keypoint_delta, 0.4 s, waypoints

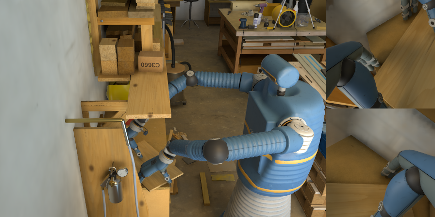R -237 1320 1635, 9 100 -3, -98 8 -15, 154, tips 26 -17 196, 37 164 199, 8 173 198, -22 168 194. L -52 1323 1407, 10 99 6, 99 -11 9, 154, tips 26 18 196, 37 -168 198, 7 -168 200, -22 -168 194. Camera 1353, 0 50 87, 100 0 0

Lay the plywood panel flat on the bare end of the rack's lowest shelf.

R543507548507492500508505502t500500500i500504499m499492502r500500500 L503501518501499490500499506t500500500i500500500m500501500r500500500
